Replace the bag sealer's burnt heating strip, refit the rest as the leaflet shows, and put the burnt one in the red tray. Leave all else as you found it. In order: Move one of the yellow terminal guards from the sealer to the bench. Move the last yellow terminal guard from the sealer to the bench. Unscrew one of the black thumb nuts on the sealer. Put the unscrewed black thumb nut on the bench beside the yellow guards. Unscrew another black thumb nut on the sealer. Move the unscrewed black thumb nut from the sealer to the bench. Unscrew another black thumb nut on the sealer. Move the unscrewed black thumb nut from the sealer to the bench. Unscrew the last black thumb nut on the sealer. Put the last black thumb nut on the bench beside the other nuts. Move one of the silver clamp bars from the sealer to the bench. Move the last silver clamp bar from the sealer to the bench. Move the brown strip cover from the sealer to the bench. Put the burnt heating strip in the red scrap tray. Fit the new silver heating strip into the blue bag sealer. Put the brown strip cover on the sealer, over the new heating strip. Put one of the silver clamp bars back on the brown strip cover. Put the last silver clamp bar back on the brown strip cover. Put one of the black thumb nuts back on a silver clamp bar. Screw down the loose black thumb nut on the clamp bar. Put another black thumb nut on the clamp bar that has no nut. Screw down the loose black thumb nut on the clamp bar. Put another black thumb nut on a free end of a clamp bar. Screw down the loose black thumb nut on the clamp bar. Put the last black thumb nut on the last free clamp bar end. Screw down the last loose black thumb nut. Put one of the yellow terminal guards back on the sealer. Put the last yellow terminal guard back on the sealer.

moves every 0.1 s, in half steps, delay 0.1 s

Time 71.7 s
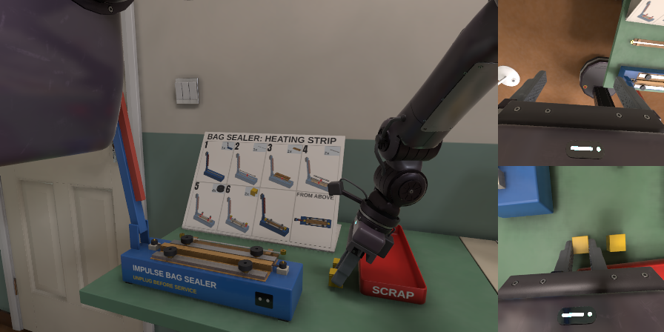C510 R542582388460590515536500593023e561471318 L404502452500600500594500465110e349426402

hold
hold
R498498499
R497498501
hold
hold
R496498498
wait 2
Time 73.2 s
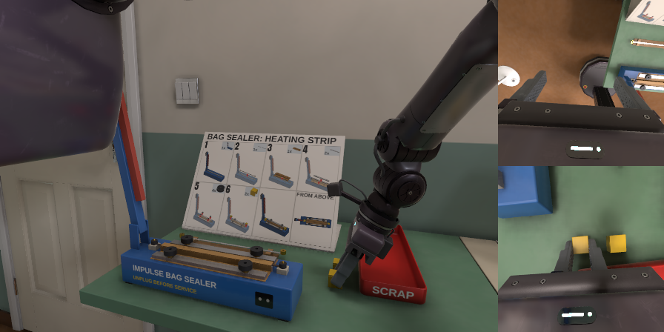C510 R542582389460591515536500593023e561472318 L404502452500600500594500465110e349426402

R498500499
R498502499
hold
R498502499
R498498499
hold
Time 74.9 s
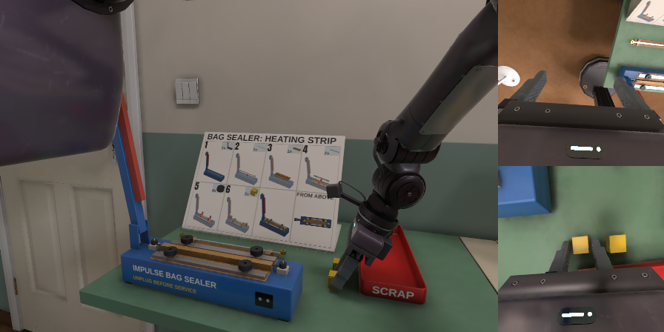C510 R542583389461591516536500593034e561472318 L404502452500600500594500465110e349426402

hold
R499494497
R499486497
R499474497
R497464496
R492456494498500499500
R487452491498500495500
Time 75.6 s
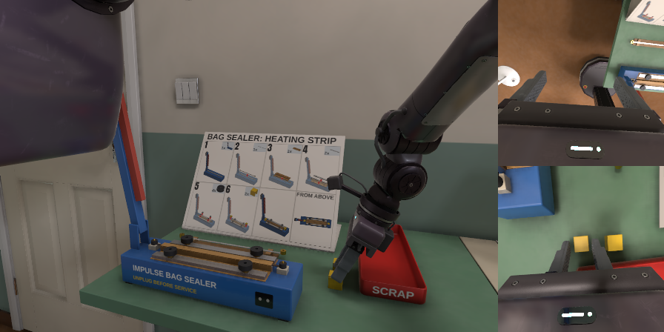C510 R542579389461591516536499593034e562470315 L404502452500600500594500465110e349426402

R478446487496500489500
R466442483494500486500
R458450481493500483500
R452462480493500483500
R443476481493500483500
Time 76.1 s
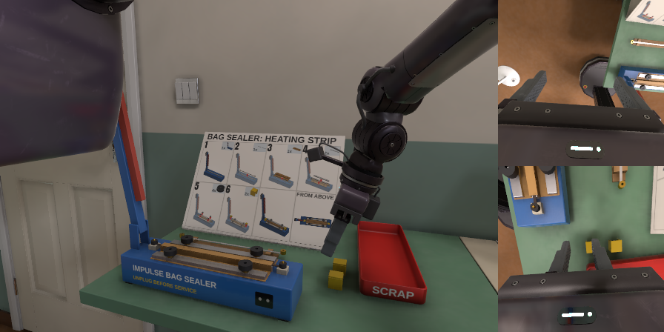C510 R535564385471595512536499593034e562466309 L404502451500600500594500465110e349426402

R436486480493498483500e497488532
R435490479493498483500e497488543
R436490477493500483500e495490551
R434490476492500485500e492490561
R431492477494500486500e486490573
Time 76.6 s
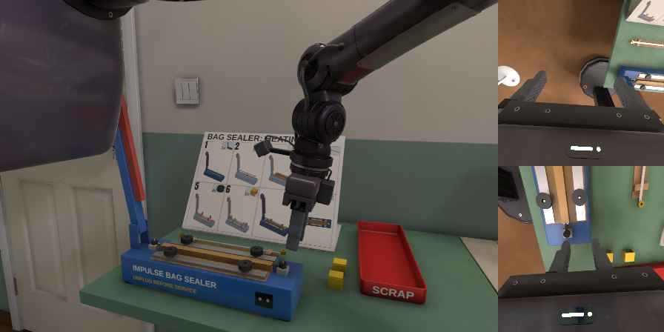C510 R518559379488599505536499593034e562463316 L404502452500600500594500465110e349427402

R435496479494500486500
R440498481495500487500
R450506484497500492500
R462514490
R479518494
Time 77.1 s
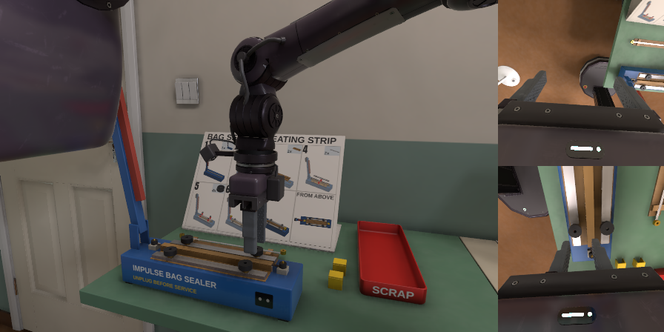C510 R502559375500600501536499593034e557462335 L404502452500600500594500465110e349426402

R492518494
R498512495
R499506497
hold
R501500498
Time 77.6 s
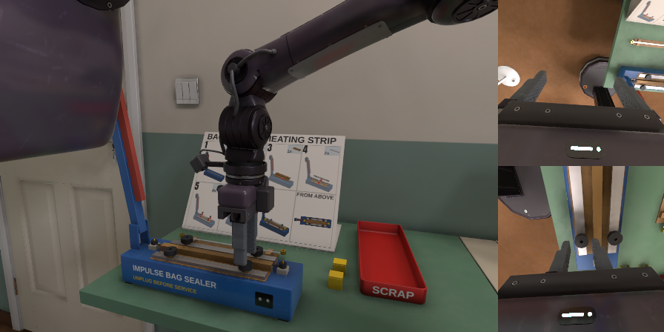C510 R498563374500600501536500593034e556464338 L404502452500600500594500465110e349426402

R501500498
hold
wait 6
R501504498500500500503
R501508498
R501512498
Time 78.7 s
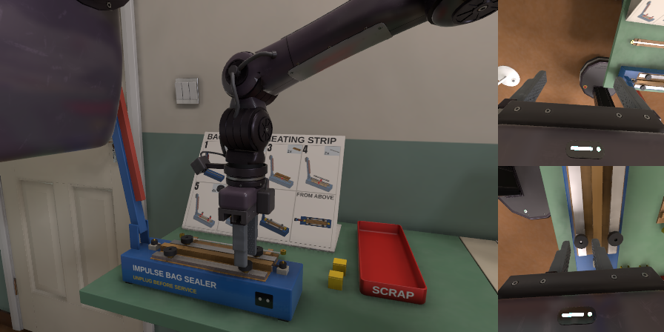C510 R498564374500600500536500593034e556465338 L404502452500600500594500465110e349426402

R500512500500500500497
R498510499
R498508499
hold
hold
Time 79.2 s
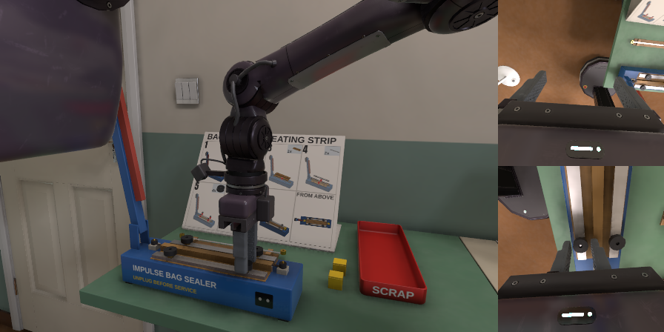C510 R498567374500600500536500593031e555466339 L404502452500600500594500465110e349426402

hold
R499500497500500500496
hold
R501500498500500500496
R501498498
R501498498500500500496
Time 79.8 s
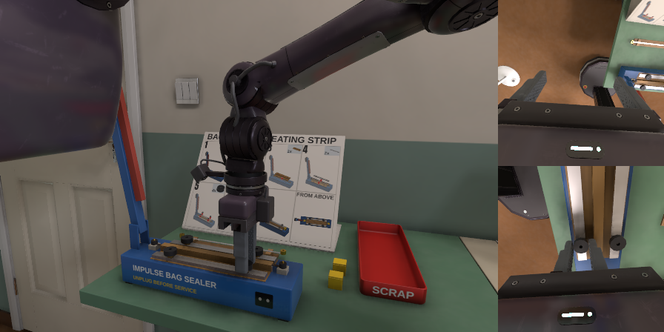C510 R498567374500600500536500593025e555466339 L404502452500600500594500465110e349426402

hold
R501498498500500500496
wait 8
R499498497
hold
hold
hold
hold
R499498497500494500500
R499498497500482500500
R499498497500472500500
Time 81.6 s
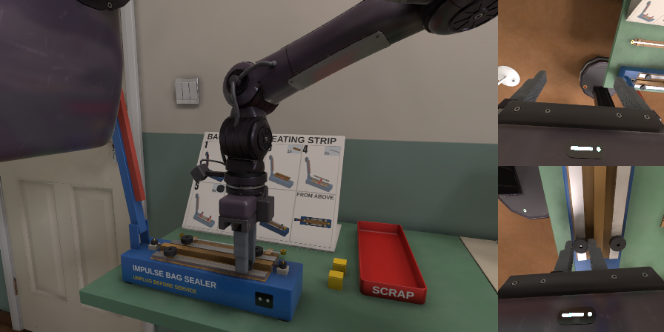C510 R498567374499600500532500595024e555466339 L404502452500600500594500465110e349426402

R499498497500468500500
R499498497500470500500
R499498497500470500500
R499498497500470500500
R499498497500470500500
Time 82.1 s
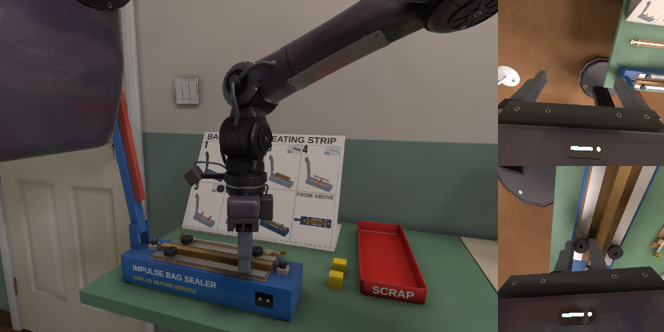C510 R498567374500600500504500600024e555466340 L404502452500600500594500465110e349426402

R499498497500470500500
R499498497500470500500
R499498497502470501500
R499498497502470501500
R501498498500470500500
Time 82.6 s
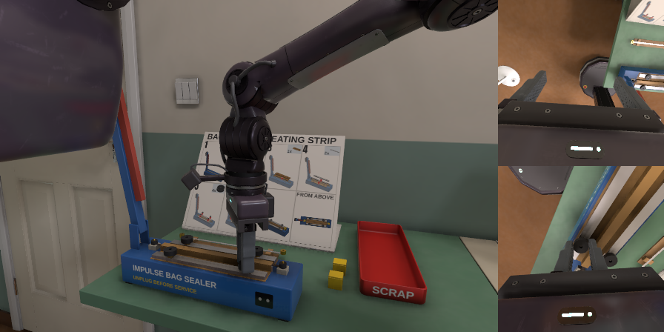C510 R498567374499600500475500597024e555465340 L404502452500600500594500465110e349426402

R501498498500472500500
R501498498500472500500
R501498498500470500500
R501498498500470500500
R501498498500470500500
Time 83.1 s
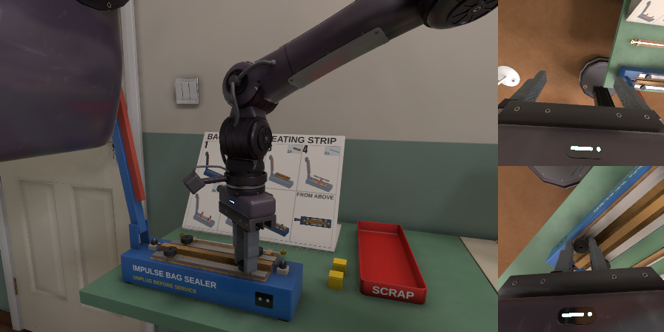C510 R498567374499600500448500585024e555465340 L404502452500600500594500465110e349426402

R501498498500478500500
R501498498500490500500
hold
hold
R501498498500496500500
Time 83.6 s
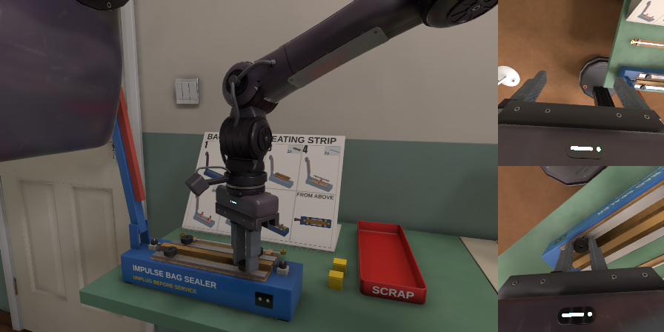C510 R498567374499600499437500578024e555464340 L404502452500600500594500465110e349426402

R499498497500470500500
R499498497503442499500
R499498497502430501500
R499498497500428500500
R499498497500428500500
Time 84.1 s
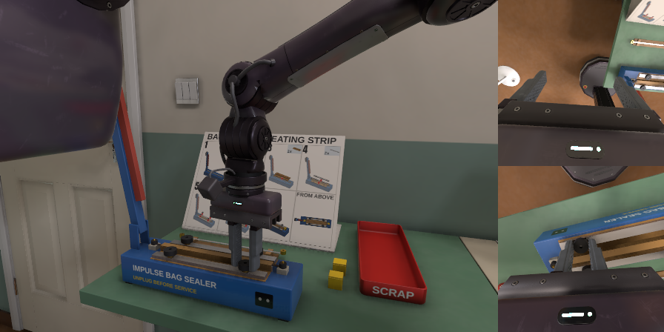C510 R498567374499600500410500543024e555463341 L404502452500600500594500465110e349426402

R499498497500428500500
R499498497500428500500
R499498497500428500500
R499498497500428500500
R499498497500428500500
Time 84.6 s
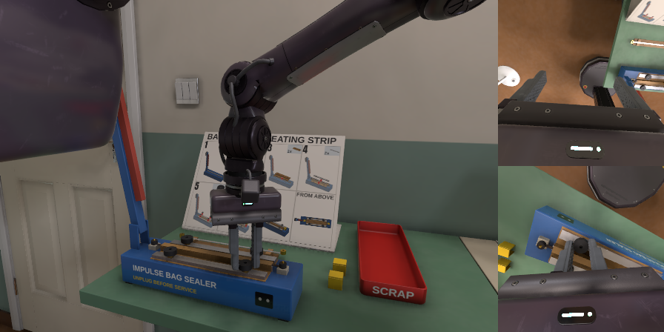C510 R498567374500600500402500482024e554462342 L404502452500600500594500465110e349426402

R499498497500428500500
R499498497500428500500
R499498497500428500500
R499498497499428502500
R499498497499434502500
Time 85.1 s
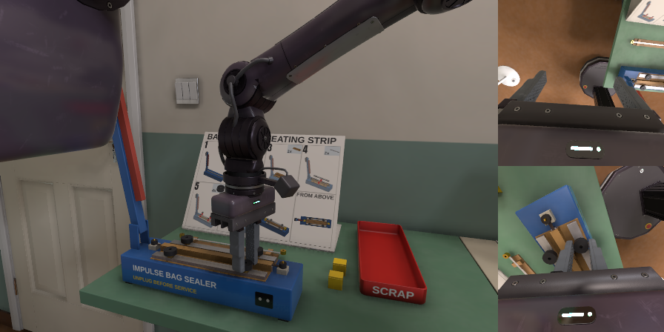C510 R498567374500600499436500423024e553460343 L404502452500600500594500465110e349426402

R499498497500460500500
R499498497500486500500
hold
hold
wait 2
Re501508498
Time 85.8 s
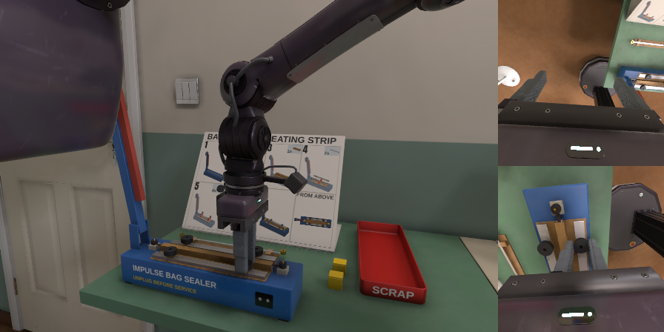C510 R498567374500600499464499407024e553459343 L404502452500600500594500465110e349426402

R499496497
Re505508494
R499498497
hold
hold
L499500497
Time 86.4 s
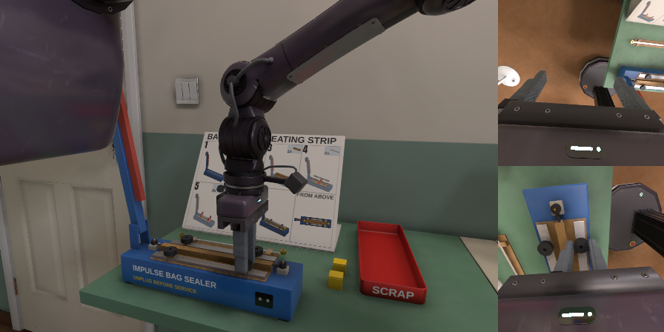C510 R498567374500600499464499407024e554460343 L404502452500600500594500465110e349426402

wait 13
R499498497500500500514
hold
hold
hold
R501500498
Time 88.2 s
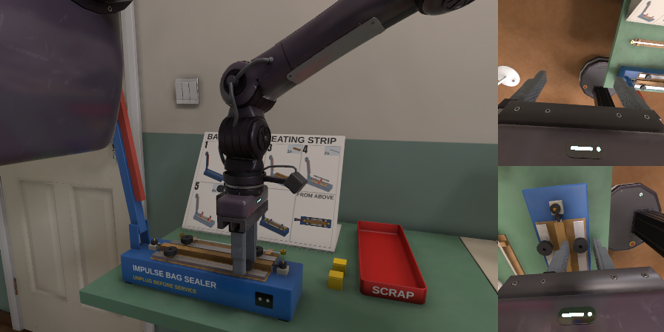C510 R498567373500600499464499407038e554460343 L404502452500600500594500465110e349426402

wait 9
R501498498500500500497
hold
hold
hold
R498500499500500500497
hold
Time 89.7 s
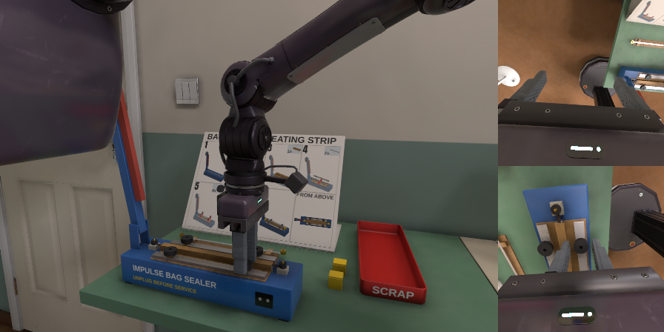C510 R498567373500600499464499407035e554460342 L404502452500600500594500465110e349426402

R499498497500500500497
hold
R499498497500500500497
hold
R501500498500500500497
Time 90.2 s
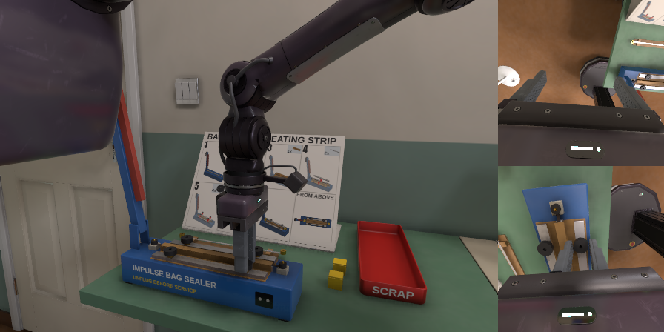C510 R498567373500600499464499407026e554460343 L404502452500600500594500465110e349426402

hold
R501500498500500500497
hold
hold
hold
R501500498500500500497
hold
hold
R499500497
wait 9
R501498498502496501500
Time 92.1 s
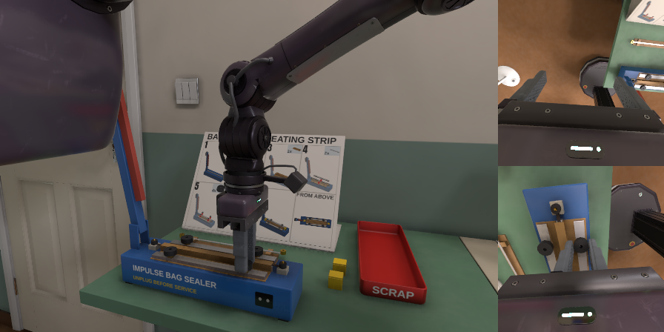C510 R498567374500600499464499407024e553460343 L404502452500600500594500465110e349426402

R501498498502486501500
R501498498501476498500
R501498498501470498500
R501498498500470500500
R501498498500470500500
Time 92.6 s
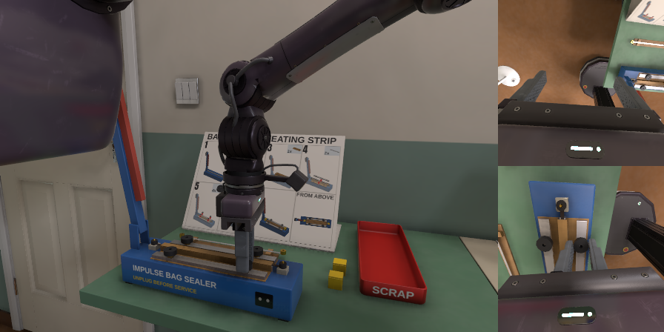C510 R498567374500600499480499402024e553460343 L404502452500600500594500465110e349426402

R501498498500470500500
R501498498500470500500
R501498498500470500500
R501498498500470500500
R501498498500470500500
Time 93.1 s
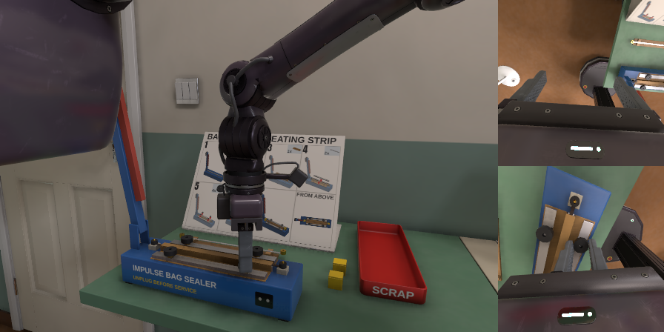C510 R498567373500600499506499400024e553459343 L404502452500600500594500465110e349426402

R501498498500470500500
R499498497500472500500
R499498497500472500500
R499498497500470500500
R499498497500472500500
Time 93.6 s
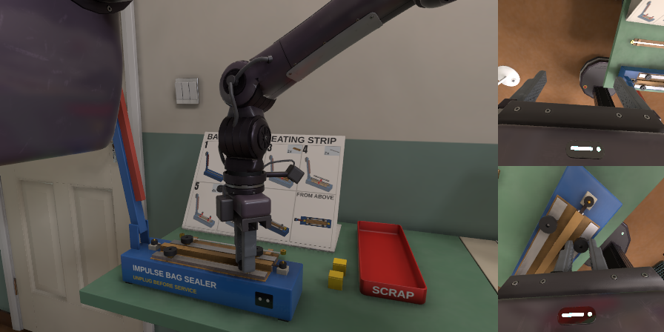C510 R498567373500600499537499407024e553458344 L404502452500600500594500465110e349426402

R501500498500484500500
hold
hold
R501500498500500500514
hold
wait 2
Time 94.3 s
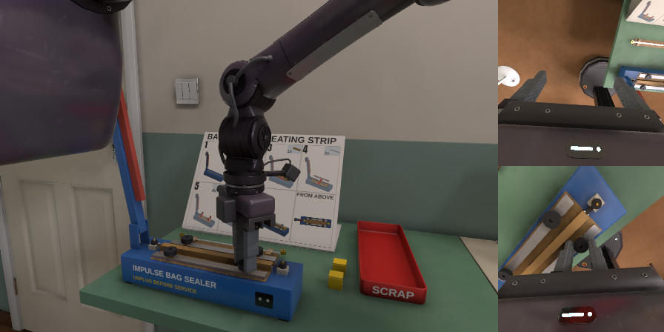C510 R498567373500600499549499413024e553457344 L404502452500600500594500465110e349426402

hold
hold
R499498497
hold
hold
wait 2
